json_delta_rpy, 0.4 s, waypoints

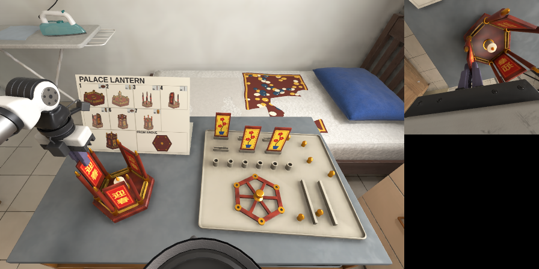R 574 334 187, -1 0 -100, -7 -100 0, 4. Base. Head 0 47. Camera 250 0 645, 68 0 -73, 0 -100 0

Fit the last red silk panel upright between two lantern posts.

{"arm": {"position": {"x": -3.6, "y": 0.0, "z": -20.3}, "rotation": {"roll": -0.1, "pitch": -2.0, "yaw": 0.0}, "grip": 0.00}, "base": {"forward": -0.1, "left": 0.0, "turn_left": 0.0}}
